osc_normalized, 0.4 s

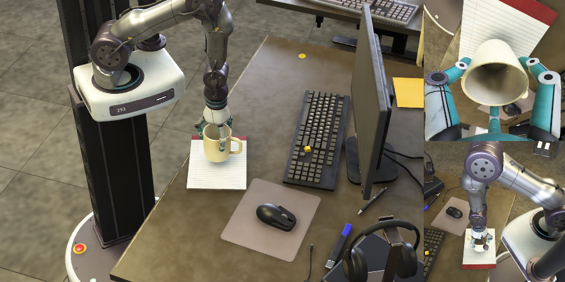R 211 229 97, 0 0 -100, 61 79 0, 73, tips 0 -43 123, 38 22 123, -37 21 123. Camera 1496 -372 1350, -68 31 -67, 43 90 -2

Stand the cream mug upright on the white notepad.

[0.006, 0.005, -0.062, 0.000, 0.000, 0.000, 0.03, 0.000, 0.000, 0.000, 0.000, 0.000, 0.000, 0.000, 0.000, 0.000]
